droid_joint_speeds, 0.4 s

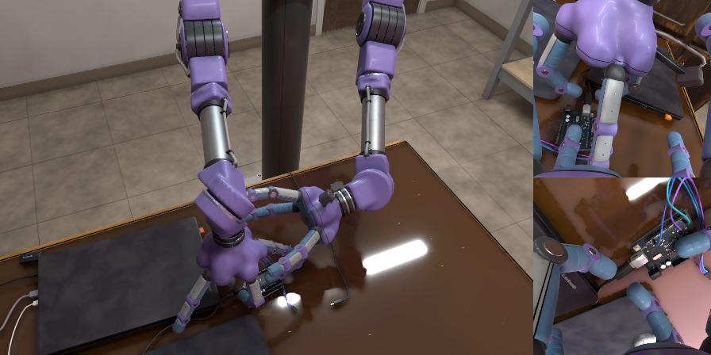R joints 54 3 30 33 -96 -1, 768 -281 22, 7 3 -100, 88 46 7, 24, tips 0 -22 163, 144 0 160, 0 21 163, -142 0 161. L joints 48 -17 18 -121 70 -152, 714 -222 111, 19 -96 -19, -36 -25 90, 187, tips 0 110 179, 110 0 179, 2 -97 183, -110 0 179. Camera 1271 -327 904, -67 14 -73, 20 98 1

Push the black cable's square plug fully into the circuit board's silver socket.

[0.17, 0.09, -0.10, 0.08, -0.12, -0.05, 0.87, 0.000, 0.005, -0.001, 0.000, 0.000, 0.000, -0.002, -0.004, -0.001, -0.003, 0.001, -0.005, 0.00, 0.00, 0.01, 0.00, 0.00, 0.00, 0.00, 0.000, 0.000, 0.000, 0.000, 0.000, 0.000, -0.003, 0.000, 0.000, 0.000, 0.000, 0.000]
